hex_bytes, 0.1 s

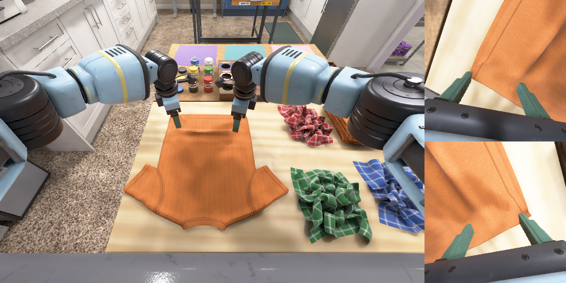R 98 458 452, 0 100 7, 29 -6 95, 85. L -139 457 471, 2 99 11, 29 10 -95, 85. Base. Head 0 53. Camera 1271, 0 80 60, 100 0 0

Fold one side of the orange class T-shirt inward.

8147AA7FB80D8028B14098148107FD80E80874D40F800800800800800
